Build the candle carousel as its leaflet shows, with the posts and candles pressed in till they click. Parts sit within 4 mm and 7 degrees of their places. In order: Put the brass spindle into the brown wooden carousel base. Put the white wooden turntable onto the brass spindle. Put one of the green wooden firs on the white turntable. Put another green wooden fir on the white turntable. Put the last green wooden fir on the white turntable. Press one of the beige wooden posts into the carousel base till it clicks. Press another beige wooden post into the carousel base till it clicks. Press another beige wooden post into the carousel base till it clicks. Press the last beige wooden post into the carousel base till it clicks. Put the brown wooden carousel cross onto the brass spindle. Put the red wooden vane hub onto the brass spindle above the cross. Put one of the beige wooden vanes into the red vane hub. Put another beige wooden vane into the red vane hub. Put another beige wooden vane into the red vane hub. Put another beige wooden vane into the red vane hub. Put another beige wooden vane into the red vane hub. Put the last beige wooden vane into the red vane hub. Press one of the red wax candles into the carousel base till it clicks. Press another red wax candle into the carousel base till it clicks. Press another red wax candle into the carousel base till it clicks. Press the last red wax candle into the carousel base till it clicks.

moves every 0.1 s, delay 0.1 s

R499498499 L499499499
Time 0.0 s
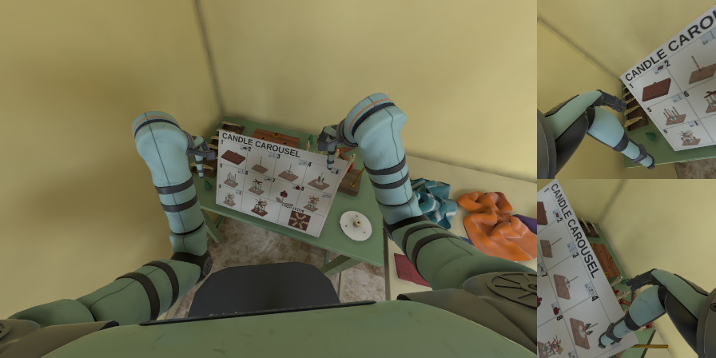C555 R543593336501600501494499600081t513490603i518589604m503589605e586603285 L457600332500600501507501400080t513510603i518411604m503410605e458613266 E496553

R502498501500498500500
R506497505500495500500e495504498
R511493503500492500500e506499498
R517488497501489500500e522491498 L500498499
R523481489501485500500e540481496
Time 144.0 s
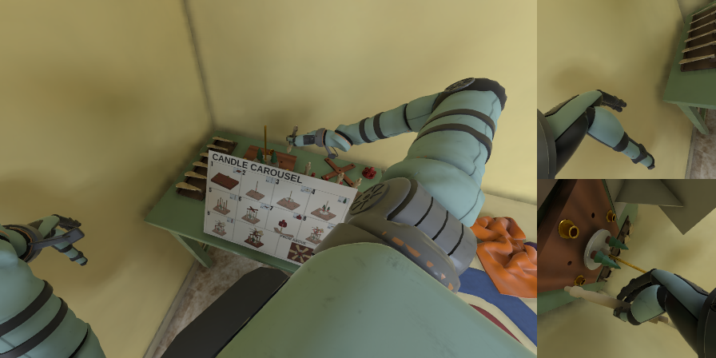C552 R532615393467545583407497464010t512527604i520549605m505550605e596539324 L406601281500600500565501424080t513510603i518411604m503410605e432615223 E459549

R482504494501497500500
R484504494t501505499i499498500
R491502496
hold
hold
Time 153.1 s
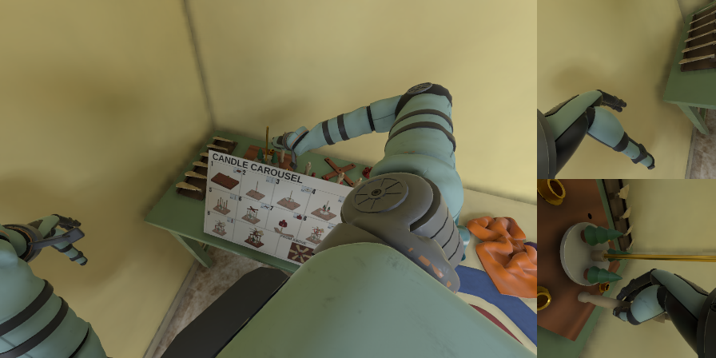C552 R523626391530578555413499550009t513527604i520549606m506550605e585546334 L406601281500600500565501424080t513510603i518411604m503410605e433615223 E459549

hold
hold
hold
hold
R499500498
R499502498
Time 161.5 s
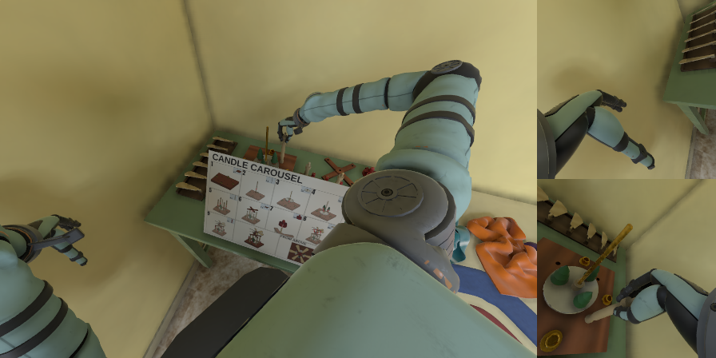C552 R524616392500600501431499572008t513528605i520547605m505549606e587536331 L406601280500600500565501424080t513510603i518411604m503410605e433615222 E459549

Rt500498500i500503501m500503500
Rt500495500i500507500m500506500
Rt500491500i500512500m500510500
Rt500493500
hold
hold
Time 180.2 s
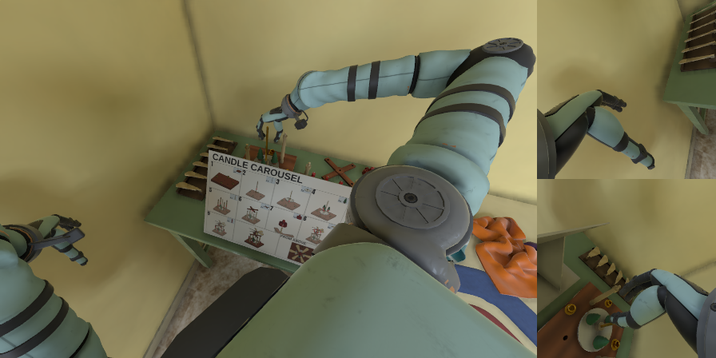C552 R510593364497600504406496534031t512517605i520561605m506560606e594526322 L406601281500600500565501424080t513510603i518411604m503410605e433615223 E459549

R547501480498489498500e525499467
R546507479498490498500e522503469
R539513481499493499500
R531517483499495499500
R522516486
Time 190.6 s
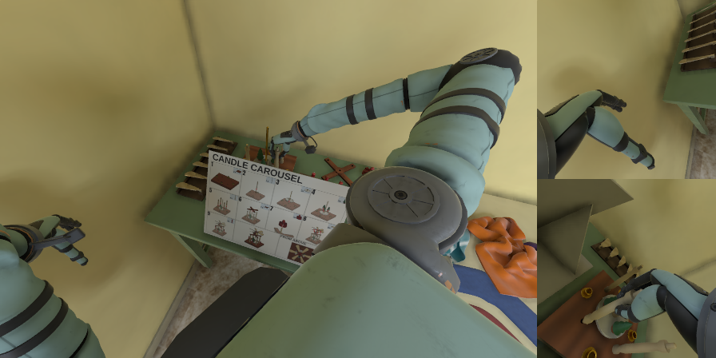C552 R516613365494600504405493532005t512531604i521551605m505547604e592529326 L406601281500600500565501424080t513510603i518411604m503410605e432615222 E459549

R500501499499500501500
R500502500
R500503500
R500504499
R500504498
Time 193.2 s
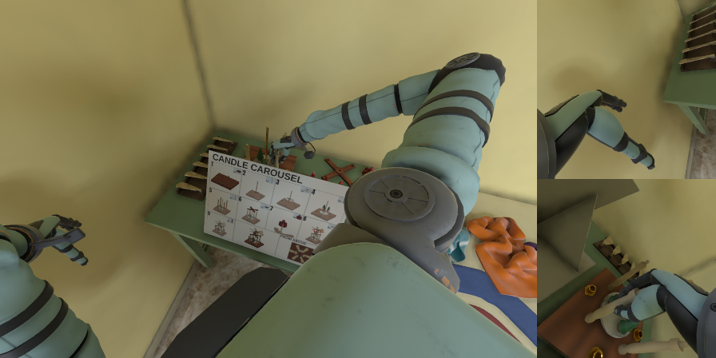C552 R516619365493600503406492532007t512530605i520551606m506548605e590532328 L406601281500600500565501424080t513510603i518411604m503410605e433615222 E459549

R500493498
R500489498
R499488498
R499490498
R500494499
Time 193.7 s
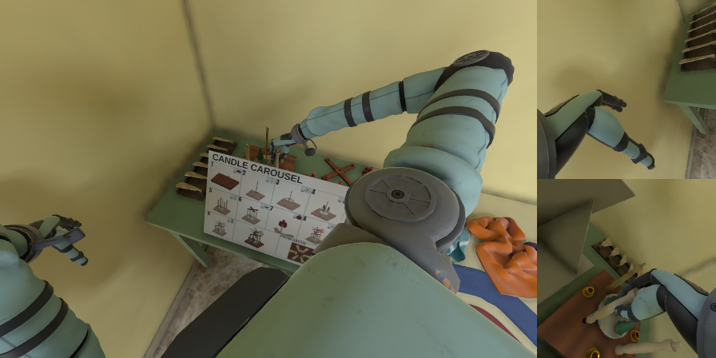C552 R516615365493600503406492532007t512530605i520551606m506548605e591530327 L406601281500600500565501424080t513510603i518411604m503410605e432615222 E459549

hold
hold
hold
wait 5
R499500498499500500500
R499502498498500500500
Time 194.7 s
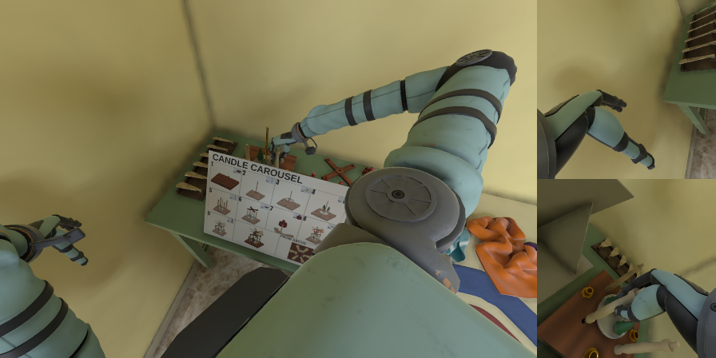C552 R516615365493600503406492532007t512530605i520551606m506548605e591530326 L406601281500600500565501424080t513510603i518411604m503410605e432615222 E459549

R499503498
R499504498
R500504498
R500504498
R500502498
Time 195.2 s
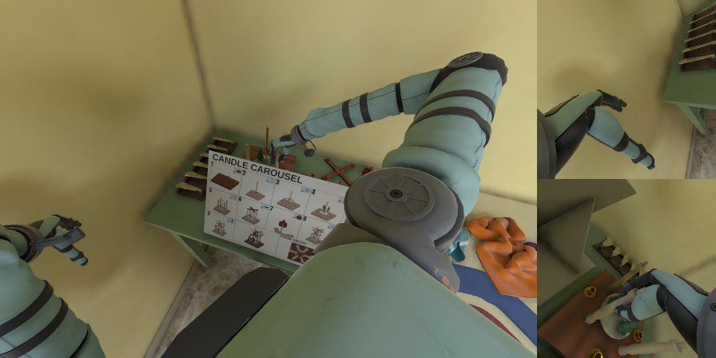C552 R516618365493600501406493532007t512530605i520551606m506548605e590531328 L406601281500600500565501424080t513510603i518411604m503410605e432615222 E459549

hold
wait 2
Rt502504499
hold
hold
R500502499e496500503
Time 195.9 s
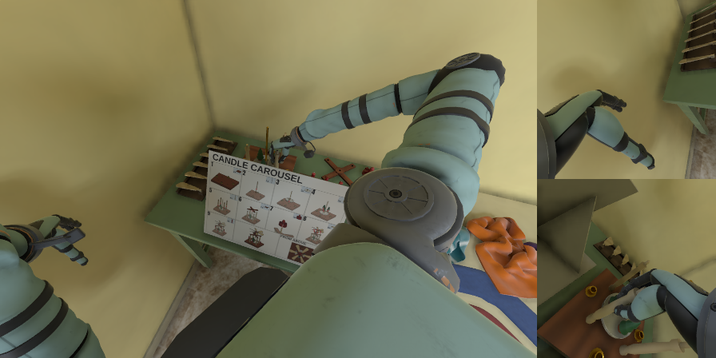C552 R516619365493600501406493532007t513530605i520551606m506548605e590532328 L406601281500600500565501424080t513510603i518411604m503410605e432615222 E459549

R500507499e494501505
R499509499
R499508498
R500504498
hold
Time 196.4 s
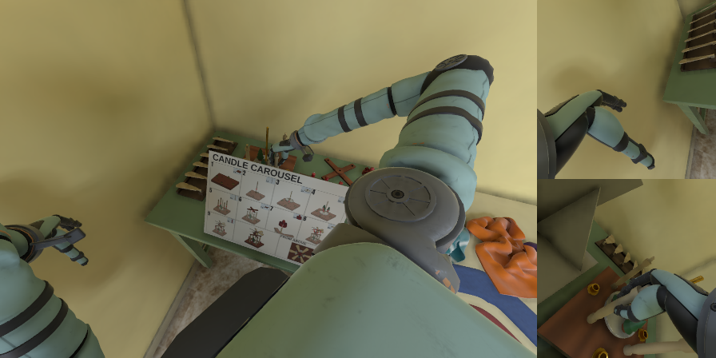C552 R516623365493600501406493532007t513530605i521551606m506548605e588533330 L406601281500600500565501424080t513510603i518411604m503410605e432615222 E459549

R500497498
R499495499t501505498
R499493499t501504499
R500493498
R500495498
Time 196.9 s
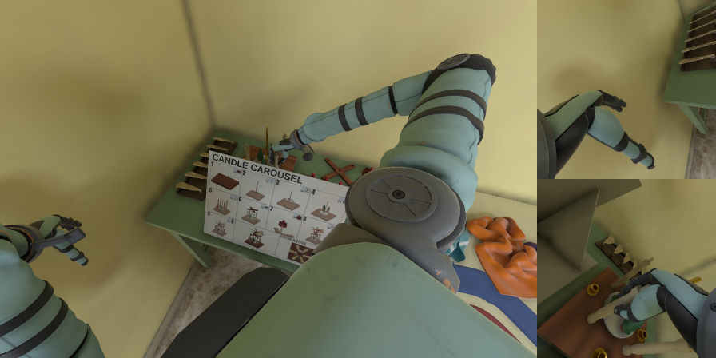C552 R516622365493600501406493532007t513530605i521551606m506548605e588532329 L406601281500600500565500424080t513510603i518411604m503410605e432615222 E459549

hold
hold
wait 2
Rt500502499i499498499
Rt500499500i500499500
Ri500501500m500501500
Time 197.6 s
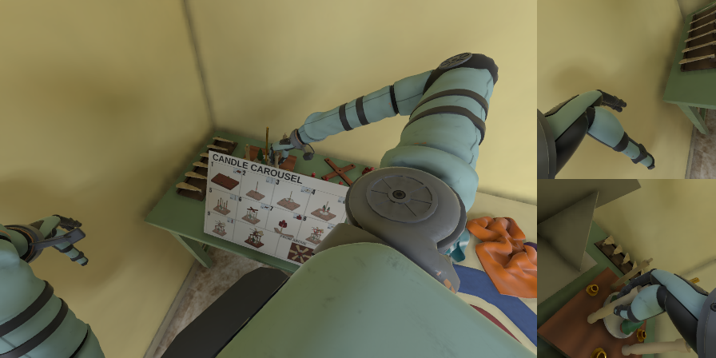C552 R516621365493600501406493532008t513529605i520551606m506548605e589532329 L406601281500600500565501424080t513510603i518411604m503410605e432615222 E459549

Rt500499500i500502500m500502500
Rt500498500i500503500m500503500
Rt500497500i500503500m500504500
Rt500492500i500507500m500509500
Rt500491500i500507500m500510501
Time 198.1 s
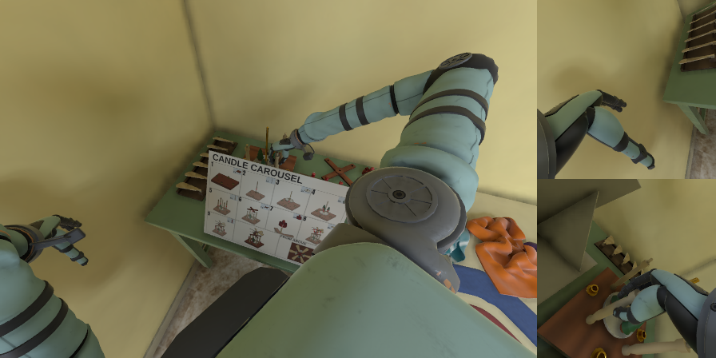C552 R516621365493600501406493532014t512526605i521555606m506552605e589532329 L406601281500600500565501424080t513510603i518411604m503410605e432615222 E459549

hold
hold
Rm500501500
hold
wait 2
R499495498499500499500
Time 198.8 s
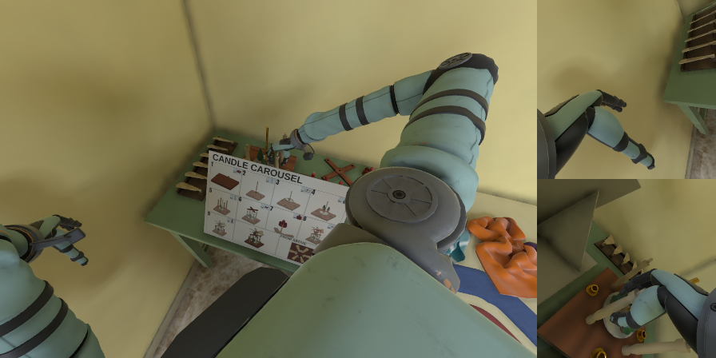C552 R516621365493600501406493532030t512518605i521561606m506560606e589532329 L406601281500600500565501424080t513510603i518411604m503410605e432615222 E459549

R498491497499500497500
R498490497500500496500
R498489497501500496500
R499491497501500497500
R500495498500500498500
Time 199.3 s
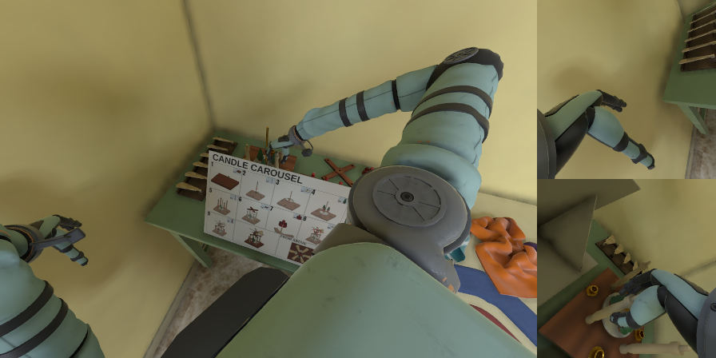C552 R515618364498600501405498532030t512518605i521561606m506560606e588530329 L406601281500600500565501424080t513510603i518411604m503410605e432615222 E459549

hold
hold
hold
Rt500506500i499492500m500494500
hold
Rt500506500i500492500m500494500
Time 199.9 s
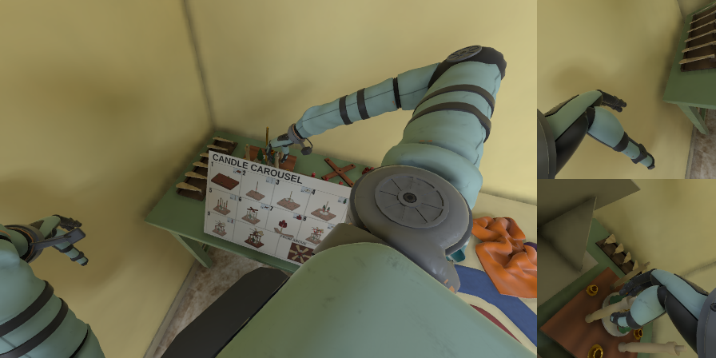C552 R515617364500600501405499532028t512519605i520559606m506559606e588529328 L406601281500600500565501424080t513510603i518411604m503410605e432615222 E459549

Rt500505500i500492499m500494500
Rt500505500i500492499m500494500
Rt500505500i500493500m500494500
Rt500505500i500495500m500494500
Rt500501500i500495500
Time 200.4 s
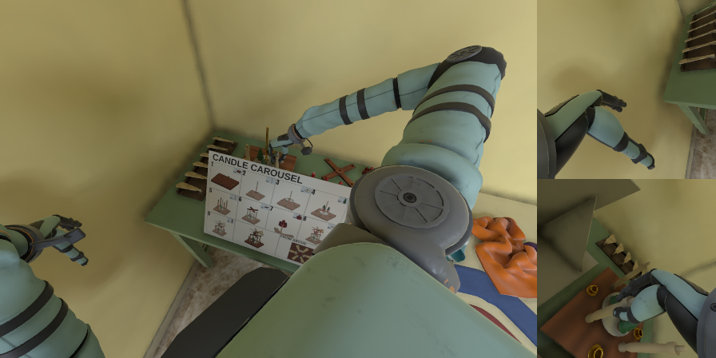C552 R515617364500600501405499532008t513527605i520547606m506549606e588529328 L406601281500600500565501424080t513510603i518411604m503410605e432615222 E459549

Rt500503499i499499499m500498499
hold
hold
hold
hold
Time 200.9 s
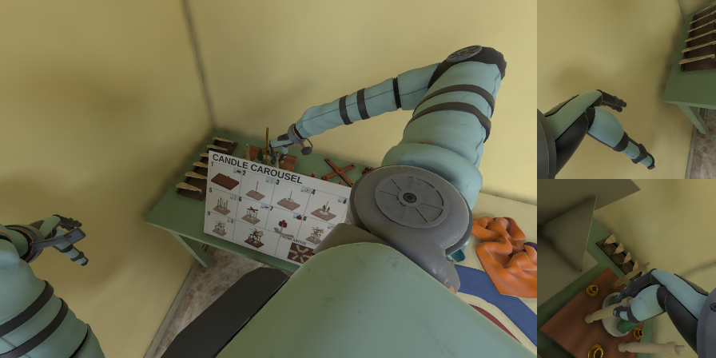C552 R515617364500600501405499532007t513528605i520545605m506548606e588529328 L406601281500600500565501424080t513510603i518411604m503410605e432615222 E459549

R500502499500500501500t501506498i500498499m499497498
R500506499500500502500
R500508500500500503500
R501508500500500503500t500505499
R501508500500500502500t499505499
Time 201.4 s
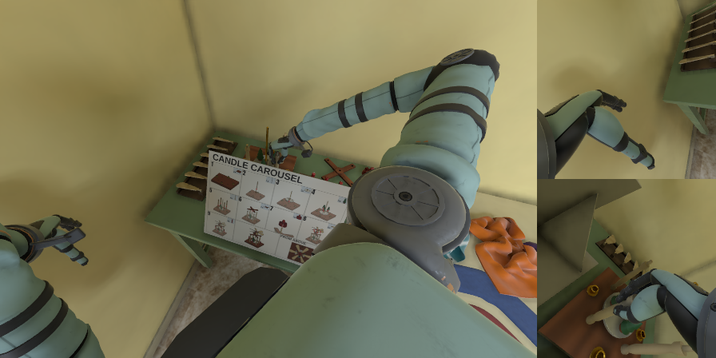C552 R515620365496600500405496532005t514529604i520544605m505549605e588531329 L406601281500600500565501424080t513510603i518411604m503410605e432615222 E459549

R500508500500500502500
R501508499500500503500
R501508499t498503499i500499500
R501504500500500501500t499503499
Ri500499500
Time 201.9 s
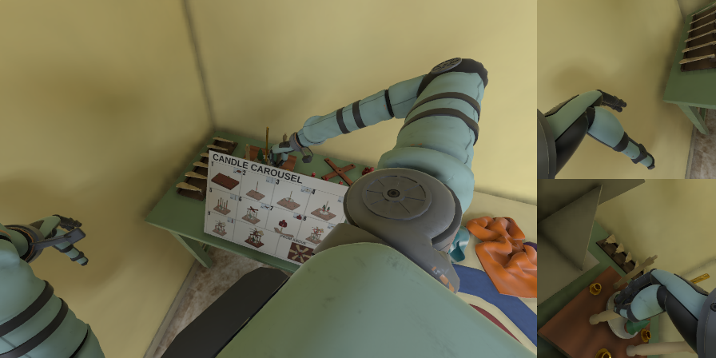C552 R516625365492600500405493532002t515531604i520543605m505548605e588534331 L406601281500600501565501424080t513510603i518411604m503410605e432615223 E459549

R501497500m500497499
R500494500t498503499
R500492500
R500491500i500499500
hold
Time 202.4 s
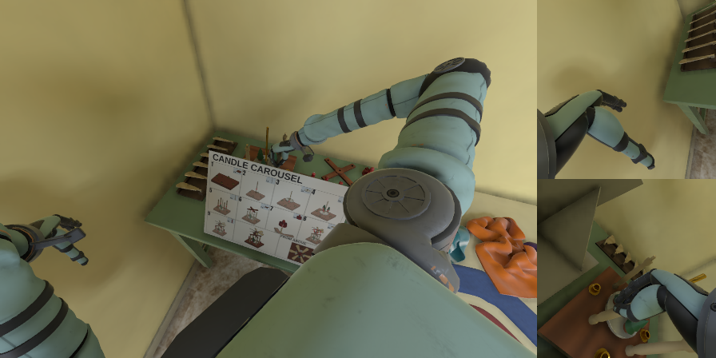C552 R516623365492600500405493532001t516532604i520543605m505547605e588534330 L406601281500600500565501424080t513510603i518411604m503410605e432615222 E459549

hold
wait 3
Rt498502499i500501500m500499499
Rt497495500i501508501m500505500
Rt497489501i501515502m500512501
Rt497487501i500514500m500513501
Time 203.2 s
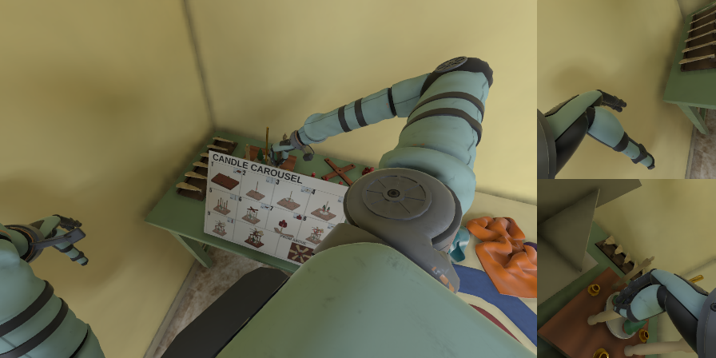C552 R516623365492600500405493532002t516531604i520544605m505548605e588533330 L406601281500600500565501424080t513510603i518411604m503410605e432615222 E459549

Rt497488500i499511499
Rt499494500
Rt500498500i500503500
hold
R500494499500500499500
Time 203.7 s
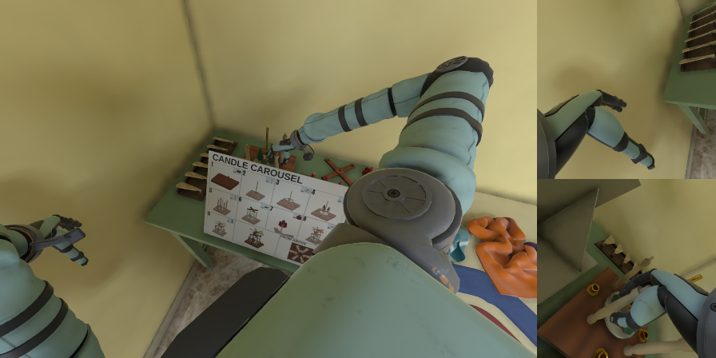C552 R516623365492600500405493532030t513517604i520560605m505561606e588533330 L406601281500600500565501424080t513510603i518411604m503410605e432615222 E459549

R501489500501500497500
R502486502501500495500
R503486503501500495500
R502489502500500497500
R501494500500500498500
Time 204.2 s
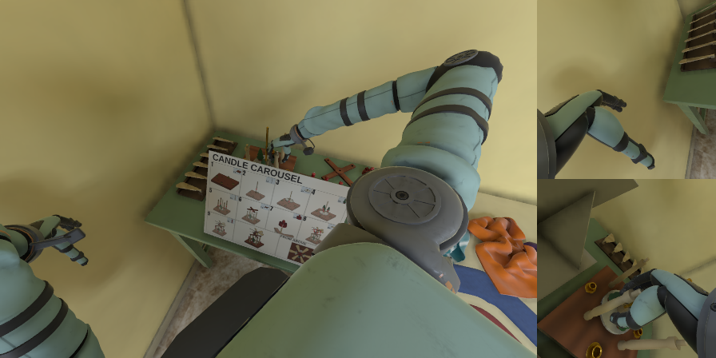C552 R517618366497600501405497532030t513518605i520560605m505561606e589531328 L406601281500600500565501424080t513510603i518411604m503410605e432615222 E459549

R500497499
hold
hold
hold
hold
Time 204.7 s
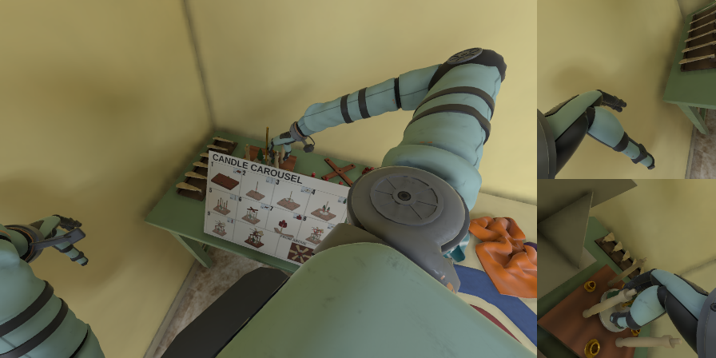C552 R517617367500600501405500532030t513518605i520560605m505561606e589530328 L406601281500600500565501424080t513510603i518411604m503410605e432615222 E459549

hold
hold
hold
hold
hold
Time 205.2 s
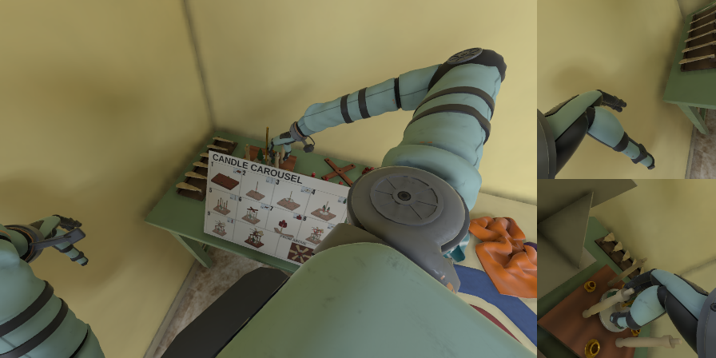C552 R517617367500600501405500532030t513518605i520560605m505561606e589530328 L406601281500600500565501424080t513510603i518411604m503410605e432615222 E459549

hold
hold
hold
hold
hold
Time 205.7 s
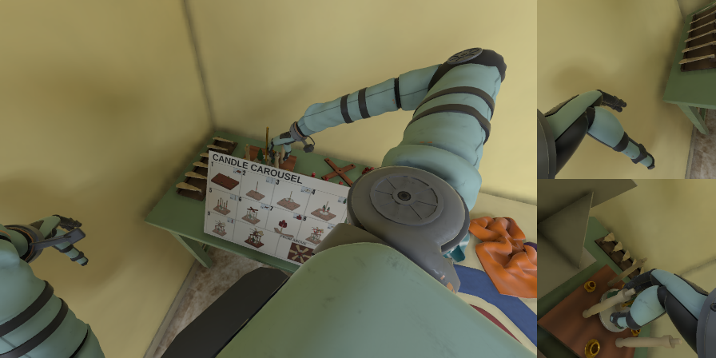C552 R517617367500600501405500532030t513518605i520560605m505561606e589530328 L406601281500600500565501424080t513510603i518411604m503410605e432615222 E459549

R498498496
R497498493t500504500i500497500m500497500
R496498492t500506500i500495500m500494500
R497498493i500495500e497497501
R498498496t500505500i500495500m500494500
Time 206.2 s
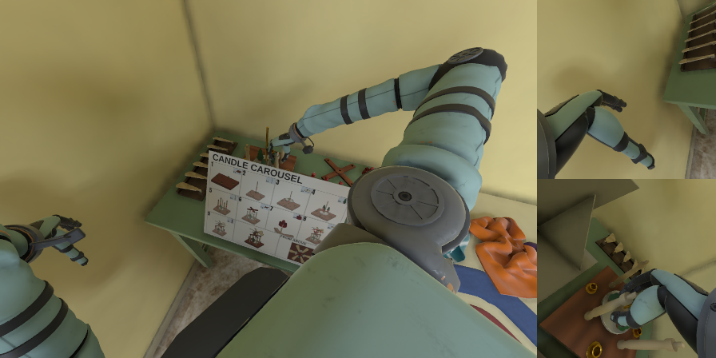C552 R516617365500600501405500532025t513521605i520558605m505558606e589530328 L406601281500600500565501424080t513510603i518411604m503410605e432615222 E459549

Rt500504500i500495500m500494500
Rt500504500i500495500m500494500
Rt500504500i500495500m500494500
Rt500505500i500495500m500494500
Rt500505500i500495500m500494500
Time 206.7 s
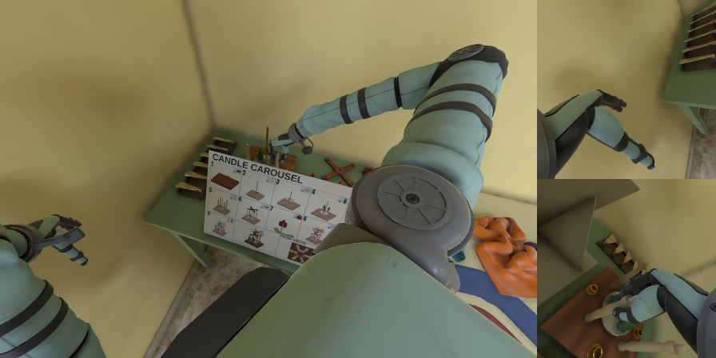C552 R516617365500600501405499532010t513527605i520550605m505549606e589529328 L406601281500600500565501424080t513510603i518411604m503410605e433615223 E459549

Rt499500500i500496500m500499499
Rt500504498i499498499m500498498
hold
hold
R499499499t501506499i499498499
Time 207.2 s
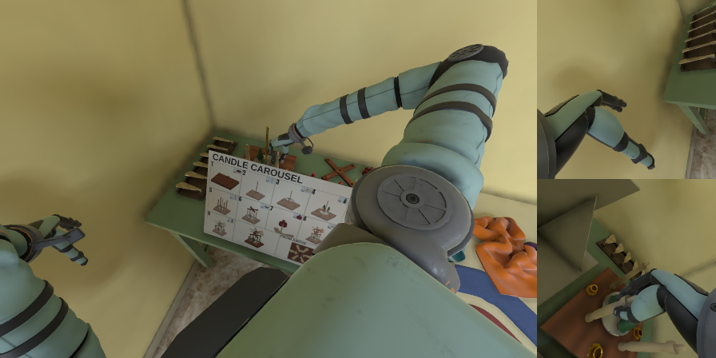C552 R516616365500600501405499532006t513528604i520548606m505546605e589529328 L406601281500600500565501424080t513510603i518411604m503410605e433615223 E459549

R498500499t501508498i499496499m500498499
R499502499m500497499
R500504498
R500504498i499496498
hold
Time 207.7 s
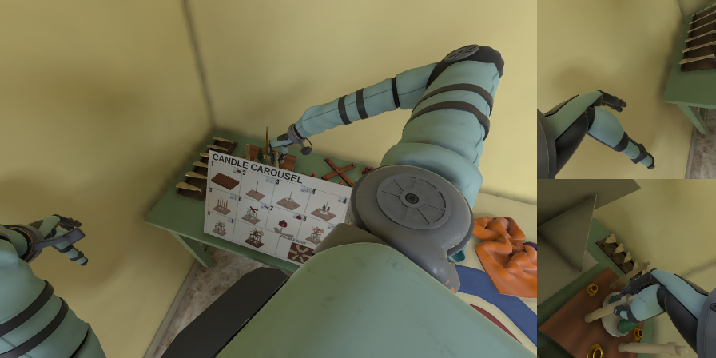C552 R515617365500600501405499532005t513529604i520548606m505545605e588529329 L406601281500600500565501424080t513510603i518411604m503410605e433615223 E459549

hold
hold
R500498498
R500496498
R500494498t501506498m500498499
R500492498
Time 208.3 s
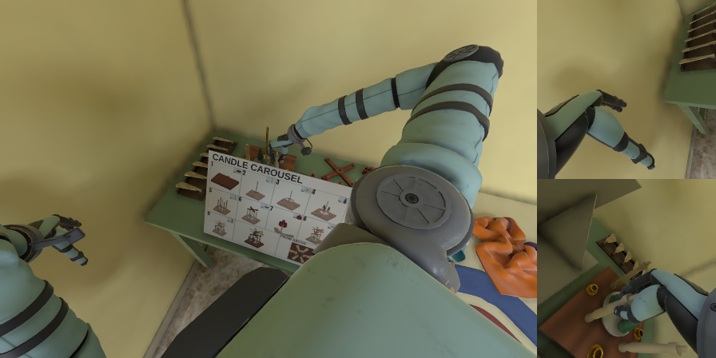C552 R515618365500600501405500532005t512529604i520549605m505545605e588529329 L406601281500600500565500424080t513510603i518411604m503410605e433615222 E459549

hold
Rm500499500
Rt502505499
hold
Rm500499499
Ri500496499
Rt501504499i500497500
Rt500501500i500499500m500499500
Rt500499500i499501500m500500501
R499497498t500499500i499502499m500502500
Rt500498500m500503500
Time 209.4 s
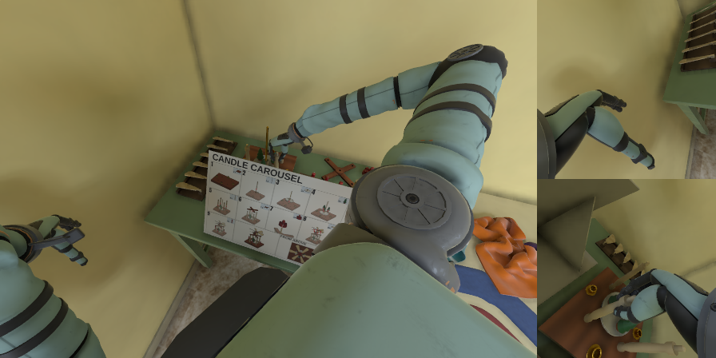C552 R515616365500600501405499532006t512528605i520549606m505545605e588529328 L406601281500600500565501424080t513510603i518411604m503410605e433615222 E459549

Rt500498500i500503500m500503500
Rt501495500i500506501m500507500
Rt501490499i500510500m500513499
Rt501492500m500511500
Rt500496500m500507500
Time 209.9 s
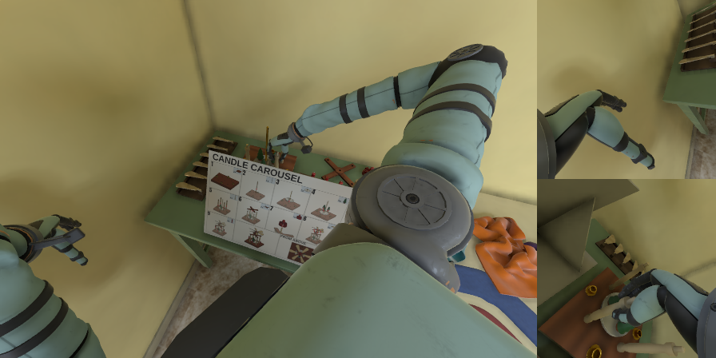C552 R515616365500600501405499532020t513522605i520556606m505554605e588529328 L406601281500600500565501424080t513510603i518411604m503410605e433615223 E459549

hold
hold
hold
hold
R500492498
R499486498
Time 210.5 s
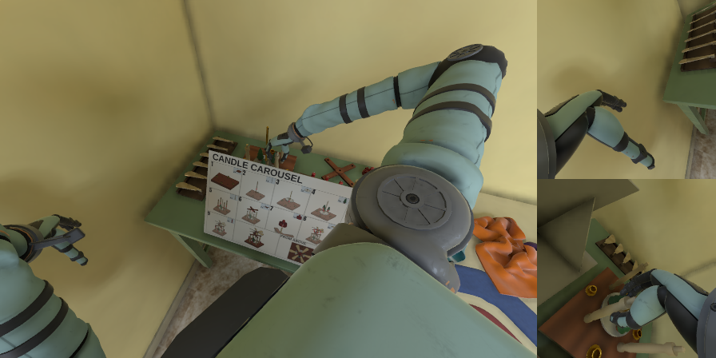C552 R515616365500600501405500532030t513518605i520561605m505561605e588529328 L406601281500600500565501424080t513510603i518411604m503410605e433615223 E459549

R499481498
R500478499
R500478499
R500481498
R500488498
